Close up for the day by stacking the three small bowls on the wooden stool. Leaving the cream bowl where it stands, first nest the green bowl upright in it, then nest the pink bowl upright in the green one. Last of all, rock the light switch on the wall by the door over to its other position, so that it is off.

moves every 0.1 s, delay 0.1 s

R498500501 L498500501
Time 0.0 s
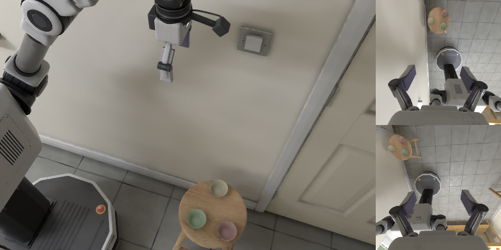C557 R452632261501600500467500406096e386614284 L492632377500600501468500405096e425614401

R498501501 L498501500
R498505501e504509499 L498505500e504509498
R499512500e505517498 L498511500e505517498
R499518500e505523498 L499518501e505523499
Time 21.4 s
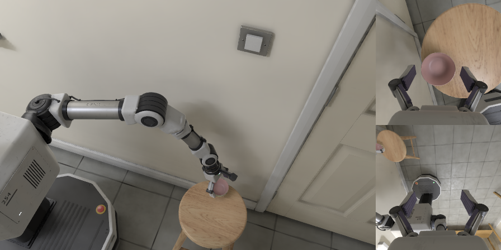C557 R452676261501600500467500406096e386658284 L531830390528594481443500418096e467717411

L499457501500498500500
L500458502500494499500
L501462502500489498500
L501467503499484497500
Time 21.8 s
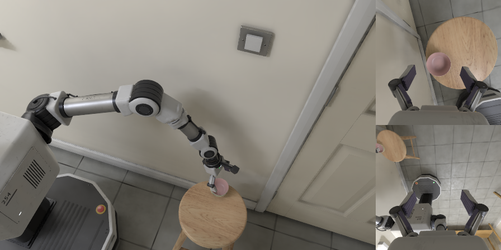C557 R452676261501600500467500406096e386658284 L532816391530594482446501416096e465706413

L502467503499481497500
L502462504499480496500
L502456505500480496500
L502454506500480496500
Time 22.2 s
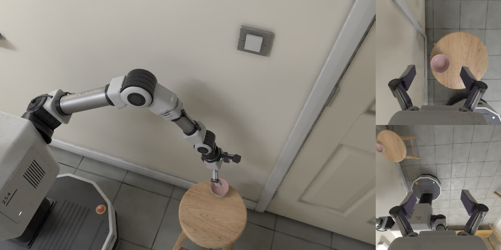C557 R452676261501600499467500406096e386658284 L533801392538592489469501405096e460694413

L502453506499480497500
L502450505499480497500
L502447506500480496500
L502447506501481494500
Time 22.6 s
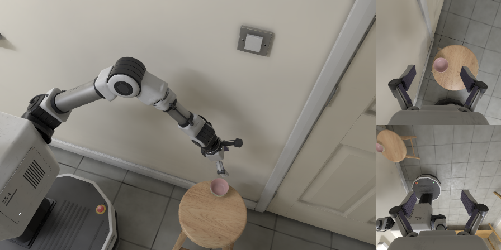C557 R452676261501600499467500406096e386658284 L534782394544590499497501400096e453682413

L502450506503484492500
L502457505507487489500
L502458506510488487500
L503455506511489485500
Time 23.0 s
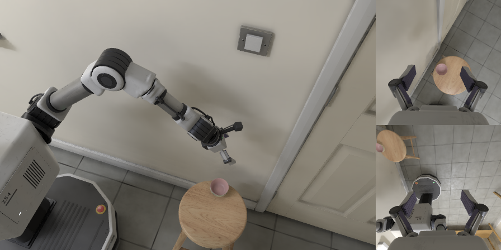C557 R452676261501600499467500406096e386658284 L536762397553584514520504402096e444672410

L503450506511490485500
L503446507511490485500
L503447507510489485500
L503447506511489485500
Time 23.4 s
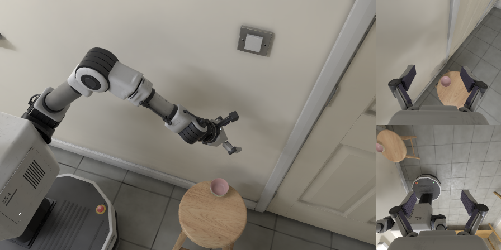C557 R452676261501600500467500406096e386658284 L537739400566565536538513408096e435664402

L502447506511489485500
L502447506511490485500
L502447506511490485500
L502447506511489485500
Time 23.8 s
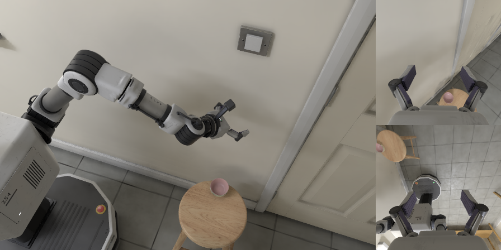C557 R452676261501600500467500406096e386658284 L539718402571544554553516417096e431662397

L501447506511489485500
L501447507511489485500
L501448507511490485500
L501448507511490485500
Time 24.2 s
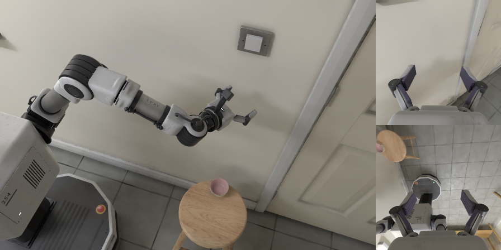C557 R452676261501600500467500406096e386658284 L540699404570523568567515427096e430663394

L501447506511489485500
L502449506511489485500
L502450505511490485500
L501454505510491486500
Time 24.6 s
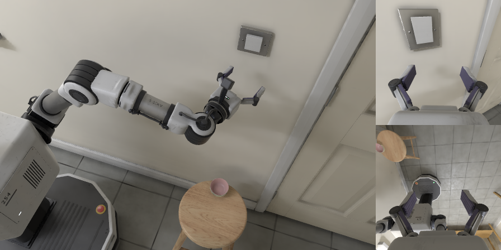C557 R452676261501600500467500406096e386658284 L541675407560496580580508441096e435667392

L500459505509491488500
L500468504507493491500
L500477503506495493500
L499485502504497495500
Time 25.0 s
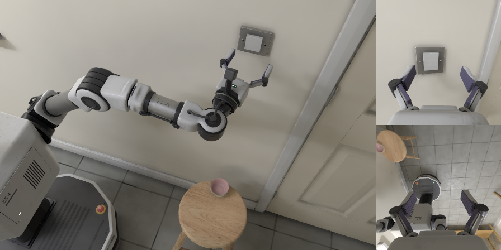C557 R452676261501600500467500406096e386658284 L542659408549479585587501450096e441673392

L499492502503498497500
hold
L500499501
hold
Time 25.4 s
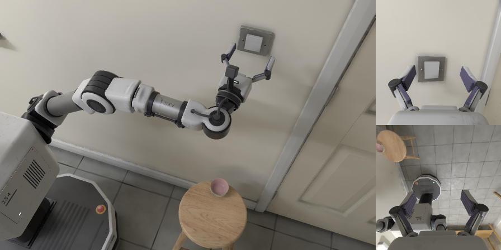C557 R452676261501600500467500406096e386658284 L542656409546474585588499452096e442674392

hold
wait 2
L498500501
L498500502
hold
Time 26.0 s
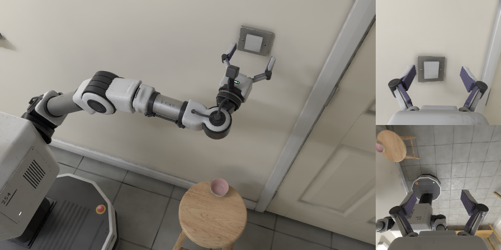C557 R452676261501600500467500406096e386658284 L542656409546474585588499452096e442674392

hold
hold
L500499505500500500460
L501498510500500500460
L502497513500500500460
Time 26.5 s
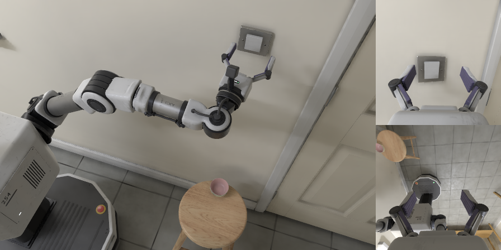C557 R452676261501600500467500406096e386658284 L542656410546474585588499452094e442674392

L501497511500500500460
L501498509500500500460
L501498508500500500460
L501499508
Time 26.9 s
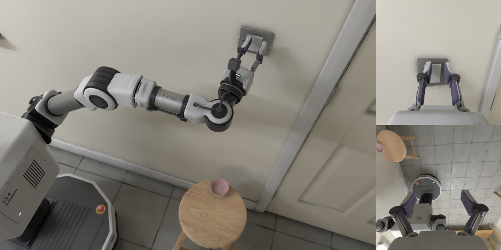C557 R452676261501600500467500406096e386658284 L543655414546474585588499453016e443674395

L500499507
L500499507
L500499506
hold
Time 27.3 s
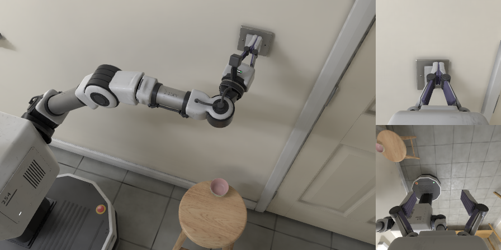C557 R452676261501600500467500406096e386658284 L544655417546474585588499452000e443674397

L499500501
L496499493
L492500483
L486503470
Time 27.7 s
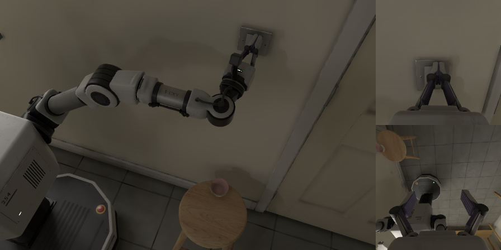C557 R452676261501600500467500406096e386658284 L544655417546474585588499453000e443674397

L482506462
L481507461
L483507466
L487506476
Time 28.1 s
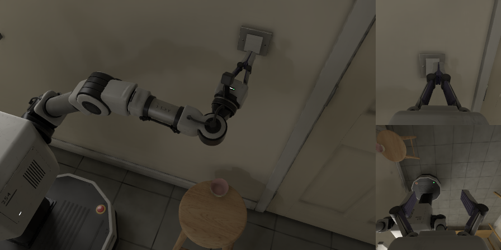C557 R452676261501600500467500406096e386658284 L537658401546474585588500452000e438673386

L491503484
L495501492
hold
hold
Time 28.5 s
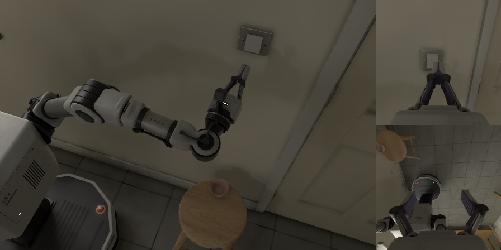C557 R452676261501600500467500406096e386658284 L535659395546474585588500452000e437673383

hold
L499499501500500500540
L499499501500500500540
L498499501500500500540
L498499501500500500540
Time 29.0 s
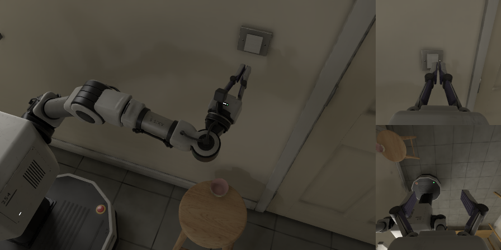C557 R452676261501600500467500406096e386658284 L535659395546474585588500452013e437674383

L498499501500500500540
L499500501500500500540
L499500501500500500531
hold
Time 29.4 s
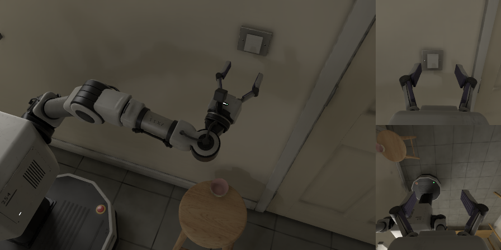C557 R452676261501600500467500406096e386658284 L535659395546474585588500452087e437673383

hold
hold
hold
hold
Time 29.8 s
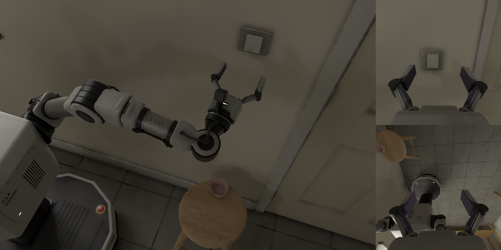C557 R452676261501600500467500406096e386658284 L535659395546474585588500453096e437673383

hold
hold
hold
hold
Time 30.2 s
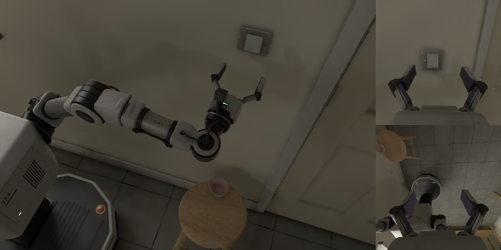C557 R452676261501600500467500406096e386658284 L535659395546474585588500453096e437673383

done
